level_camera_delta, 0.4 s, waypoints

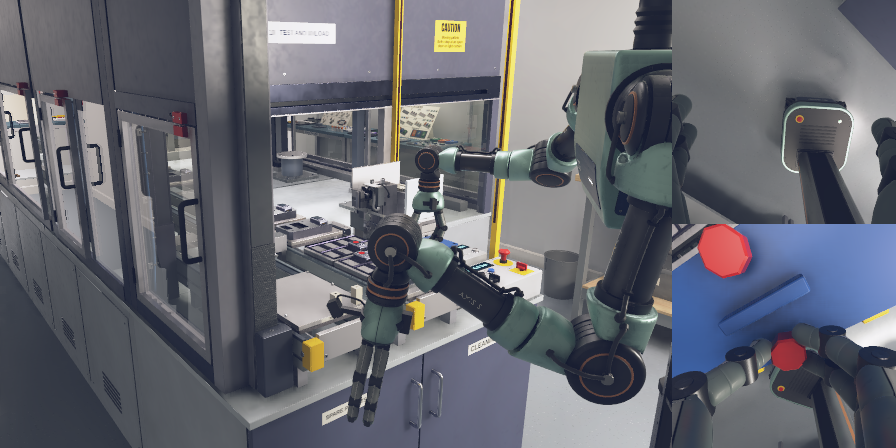R 256 515 1555, 0 100 0, 98 0 21, 16, tips 0 -17 145, 12 14 146, -12 19 147. L 53 488 772, -13 99 3, 25 0 97, 126, tips 0 75 145, 12 -74 147, -12 -74 147. Base. Camera 798, 0 29 96, 100 0 0

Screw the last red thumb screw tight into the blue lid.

R501500499500509500485t500518492i500490496m500482493 L500500499500500500500
